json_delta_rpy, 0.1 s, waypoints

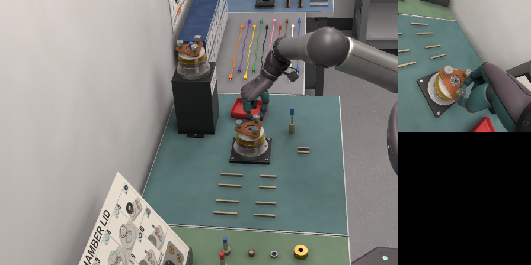R 558 -86 125, 0 0 -100, 83 56 0, 7, tips 15 30 124, 16 61 126, 7 45 69, -10 42 62, -21 41 55. Base. Camera 308 1378 1180, 23 -77 -60, -97 -23 -8

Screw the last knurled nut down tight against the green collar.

{"arm": {"position": {"x": -0.4, "y": 0.1, "z": 0.1}, "rotation": {"roll": 0.2, "pitch": 0.2, "yaw": -0.4}, "grip": 0.10, "thumb": {"thumb_x": 3.0, "thumb_y": -3.0, "thumb_z": 0.0}, "index": {"index_x": -1.0, "index_y": 3.0, "index_z": 0.0}, "middle": {"middle_x": 0.0, "middle_y": -0.1, "middle_z": -0.9}, "ring": {"ring_x": 0.0, "ring_y": 0.0, "ring_z": -0.3}, "little": {"little_x": -0.1, "little_y": 0.0, "little_z": -0.5}}, "base": {"forward": -0.1, "left": 0.0, "turn_left": 0.0}}
